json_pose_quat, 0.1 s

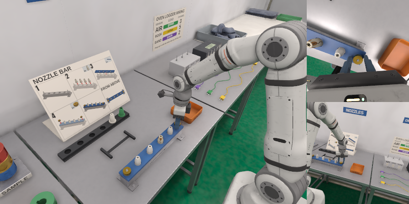R 474 -126 78, 0 0 -100, 40 -92 0, 37. Base. Camera 205 504 716, 43 -66 -61, -82 -57 4
{"arm": {"position": [0.474, -0.126, 0.078], "rotation": [0.000, 0.979, 0.206, 0.000], "gripper": 0.037}, "base": [0.000, 0.000, 0.000]}

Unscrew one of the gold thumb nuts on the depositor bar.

{"arm": {"rotation": [0.000, 1.000, -0.013, 0.000], "gripper": 0.017}}
